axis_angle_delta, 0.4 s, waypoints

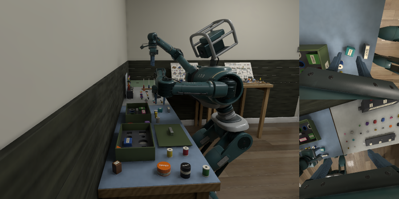R 381 -335 319, 0 0 -100, 0 -100 0, 110. L 351 -78 70, 1 0 -100, -98 22 -1, 45. Base. Camera 506 1070 400, -7 -96 -26, -100 7 0

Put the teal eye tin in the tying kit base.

right position: 0.0 0.0 0.0
left position: -0.3 -0.2 -4.4; rotation: 0.09 0.09 -0.99 3.9
